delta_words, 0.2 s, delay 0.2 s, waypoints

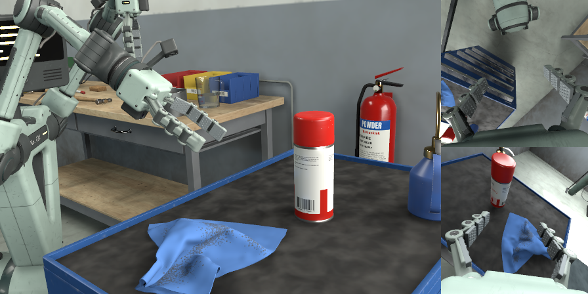R -27 184 702, 76 58 -30, -28 -12 -95, 104. L -221 87 1152, 0 100 0, -4 0 100, 116. Camera 331, -2 27 96, 100 6 0

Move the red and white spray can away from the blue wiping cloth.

R right 69 down 7 away 22 tipaway 2 cw 4 tipright 9 L right 0
